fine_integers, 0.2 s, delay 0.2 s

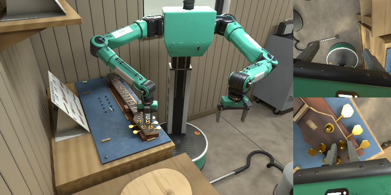R 552 -269 82, 0 1 -100, 8 100 1, 26. L 702 131 197, 0 0 -100, 0 -100 0, 110. Base. Camera 1524 -257 833, -85 -1 -52, 0 100 -2
55162,-26883,8194,1234,31385,93,2619,70194,13059,19688,-31409,-21,39,11000,0,0,0

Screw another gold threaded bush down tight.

55147,-26951,8150,-1895,31365,93,19,70196,13059,19674,-31416,-20,23,11000,-4,0,3
